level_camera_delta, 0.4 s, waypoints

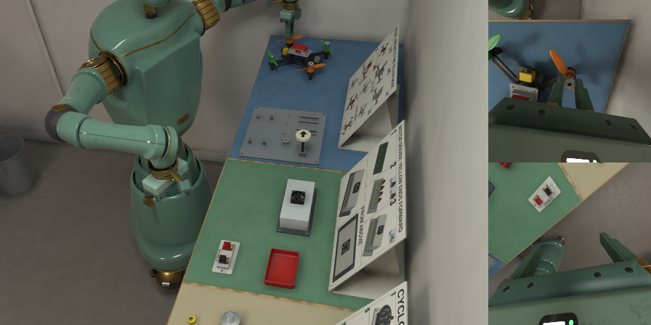R -224 939 856, 0 100 0, -60 0 -80, 110. L 146 1075 1946, 0 100 0, 43 0 90, 21. Base. Camera 2006, -3 68 73, 100 4 0

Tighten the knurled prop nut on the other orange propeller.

R500500500 L500501500499517500515 B500500500
